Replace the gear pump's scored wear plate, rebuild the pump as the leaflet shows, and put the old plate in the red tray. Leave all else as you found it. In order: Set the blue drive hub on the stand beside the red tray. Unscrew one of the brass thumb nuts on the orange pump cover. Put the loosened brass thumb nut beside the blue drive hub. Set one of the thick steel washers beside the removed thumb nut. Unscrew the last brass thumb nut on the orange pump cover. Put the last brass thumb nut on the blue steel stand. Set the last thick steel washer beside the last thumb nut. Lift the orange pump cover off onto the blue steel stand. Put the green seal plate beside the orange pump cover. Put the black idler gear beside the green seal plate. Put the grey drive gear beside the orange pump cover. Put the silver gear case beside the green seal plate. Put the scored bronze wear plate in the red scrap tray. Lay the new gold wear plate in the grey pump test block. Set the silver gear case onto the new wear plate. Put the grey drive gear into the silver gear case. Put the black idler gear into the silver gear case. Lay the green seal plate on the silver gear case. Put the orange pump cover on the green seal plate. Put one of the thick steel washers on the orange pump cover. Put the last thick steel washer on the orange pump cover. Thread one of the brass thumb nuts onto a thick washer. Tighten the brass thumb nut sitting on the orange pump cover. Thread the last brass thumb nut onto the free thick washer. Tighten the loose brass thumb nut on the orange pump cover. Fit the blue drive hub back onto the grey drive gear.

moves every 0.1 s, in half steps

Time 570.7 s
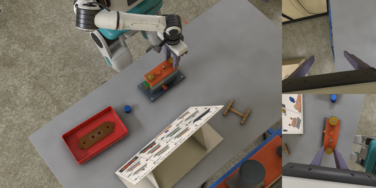C564 R514885474500600500437500578041e441801472 L630881559500600499425499434128e581811615

R500500500500472500500
R500500500500442500500
R500500500500418500500
R500500500500402500500
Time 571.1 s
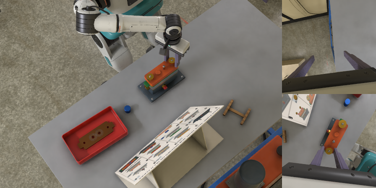C564 R514885474500600500412500548041e440804469 L630881559500600499425499434128e581811615

R500500500500396500500
R500500500500394500500
R500500500500394500500e499522483
R500500500500394500500
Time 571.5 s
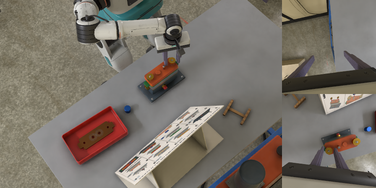C564 R514884475500600500405500470041e440810464 L630881559500600499425499434128e581811615

R500500500500394500500
R500500500500394500500
R500500500500394500500e501520488
R500500500500394500500
